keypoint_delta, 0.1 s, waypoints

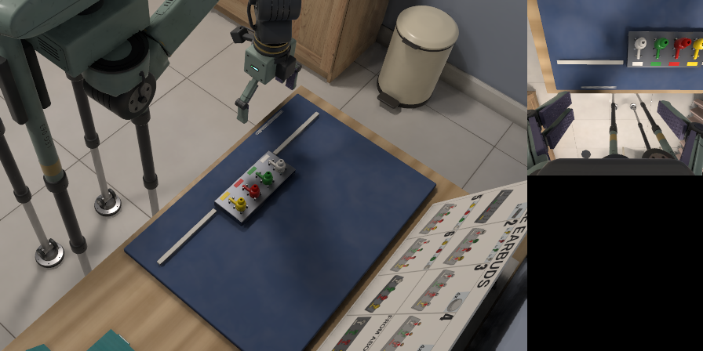R 71 887 792, 0 100 -1, -63 -1 -77, 120. Base. Camera 1006, 6 82 57, 100 -8 0

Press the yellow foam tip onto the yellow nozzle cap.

R500499515501498502501501501 B500500500
